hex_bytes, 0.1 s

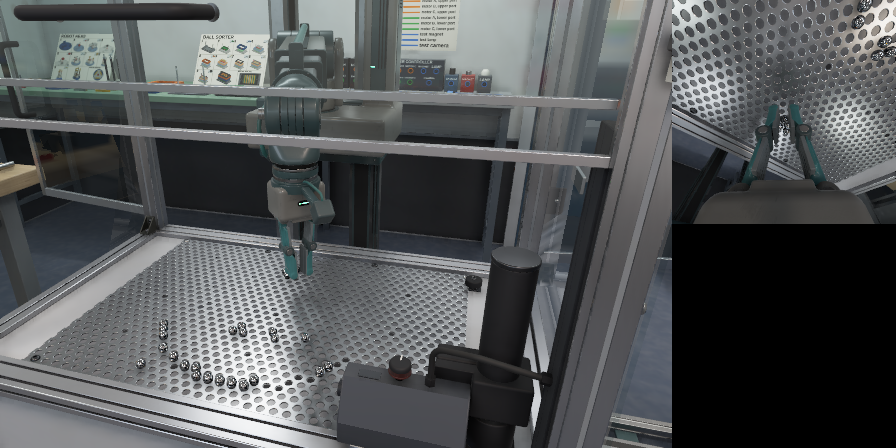R -58 340 636, 0 100 0, -88 0 -47, 11. Camera 382, 0 39 92, 100 0 0

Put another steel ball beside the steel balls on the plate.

7D87F281280E8087ECE7E
